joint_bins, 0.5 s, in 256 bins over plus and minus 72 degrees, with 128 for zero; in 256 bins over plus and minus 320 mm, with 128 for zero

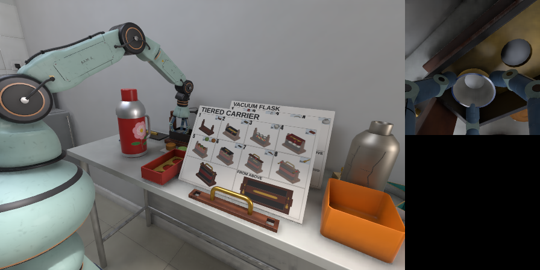R joints 21 51 71 11 54 145, 589 -199 921, 4 11 -99, -99 -13 -6, 46, tips 0 -31 146, 28 16 146, -27 16 146. Torso joints 315. Base. Camera -342 -585 1238, 91 25 -32, 27 -96 3

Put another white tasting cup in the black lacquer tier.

128 127 128 128 129 128 97 128 124 129 132 130 129 125 130 129 128 128 128 128
